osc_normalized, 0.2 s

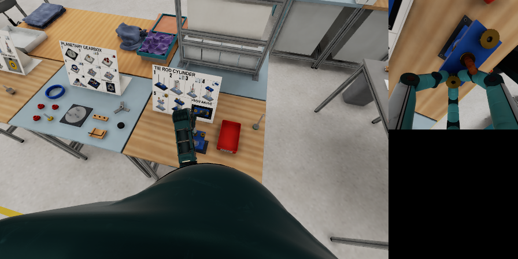R 504 141 957, 0 0 -100, -100 -6 0, 18, tips 0 -18 148, 15 9 149, -15 9 149. Base. Camera 96 15 1720, 48 11 -87, 21 -98 0

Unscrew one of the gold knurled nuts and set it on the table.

[-0.001, 0.005, 0.000, -0.003, -0.001, 0.006, 0.73, 0.000, 0.000, 0.000, 0.000, 0.000, 0.000, 0.000, 0.000, 0.000, 0.000, 0.000, 0.000]
